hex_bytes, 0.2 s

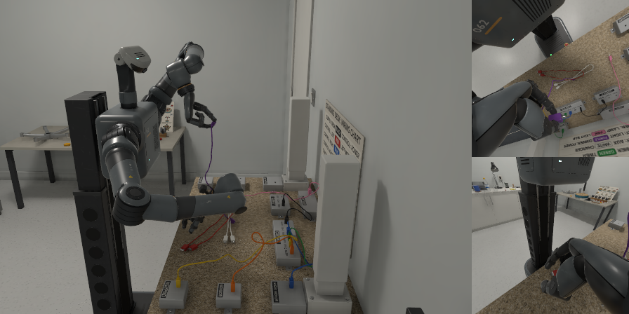R -167 675 1158, -41 85 -34, -51 10 86, 11, tips 17 27 123, 25 66 125, 6 44 75, -13 40 66. L -96 350 1368, 87 50 -1, 48 -84 25, 3, tips 18 -32 124, 25 -59 125, 6 -45 64, -14 -43 56. Base. Camera 808, 0 34 94, 100 0 0

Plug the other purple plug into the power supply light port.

800800800800800800E248008008008008008008008008008008008007F78727C2800800800FFF800800800800800800800800800800800800800800800
